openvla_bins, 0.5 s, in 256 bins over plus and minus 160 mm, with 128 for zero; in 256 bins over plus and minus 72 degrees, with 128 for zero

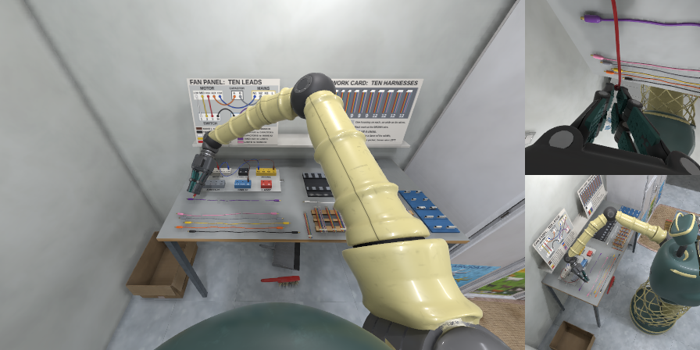R -287 61 740, -28 94 -20, 95 24 -20, 8. Base. Head -18 40. Camera 639, 0 -77 -64

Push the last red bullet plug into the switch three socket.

145 84 145 185 128 113 0 128 128 128 128 128
